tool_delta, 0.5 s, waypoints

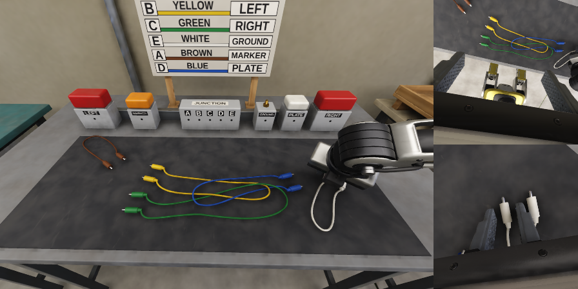R 286 364 277, 30 87 40, 80 0 -60, 29. L -106 -45 308, 0 100 0, 100 0 0, 110. Base. Head 0 43. Camera 385, 0 68 73, 100 0 0

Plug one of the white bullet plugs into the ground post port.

R496500507 L500500500 B500500500
